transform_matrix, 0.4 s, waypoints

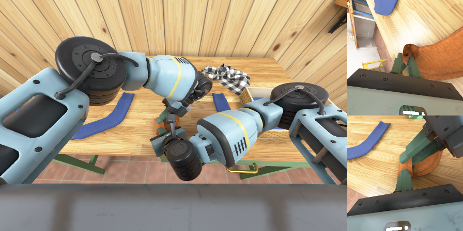R 422 50 827, 70 36 -62, 46 -89 0, 0. L 460 52 838, -34 68 -65, 30 -57 -76, 18. Base. Head 0 55. Camera 204 0 1245, 57 0 -82, 0 -100 0
right matrix: 0.549 0.462 0.696 0.422 0.283 -0.887 0.365 0.050 0.786 -0.003 -0.618 0.827; gripper: 0.000
left matrix: 0.889 0.301 -0.344 0.460 0.457 -0.573 0.681 0.052 0.007 -0.763 -0.647 0.838; gripper: 0.018
base: 0.000 0.000 0.000
head: 0.001 0.960

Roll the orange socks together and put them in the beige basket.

right matrix: 0.550 0.462 0.696 0.422 0.284 -0.887 0.365 0.050 0.786 -0.003 -0.619 0.827
left matrix: 0.889 0.317 -0.329 0.463 0.457 -0.610 0.648 0.045 0.005 -0.726 -0.687 0.851; gripper: 0.021
